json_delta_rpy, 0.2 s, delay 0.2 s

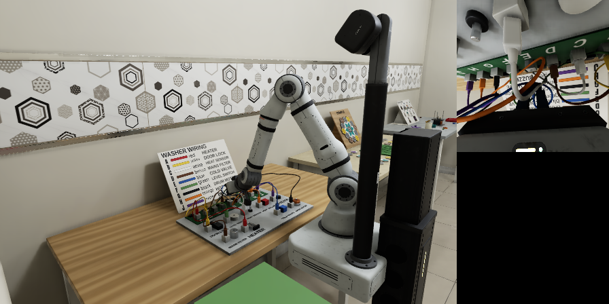R 544 111 903, 79 -22 -58, 27 96 0, 12. Base. Camera -384 958 1415, 72 -65 -25, -68 -73 -3

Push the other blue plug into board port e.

{"arm": {"position": {"x": 1.1, "y": -0.1, "z": -4.4}, "grip": 0.00}}
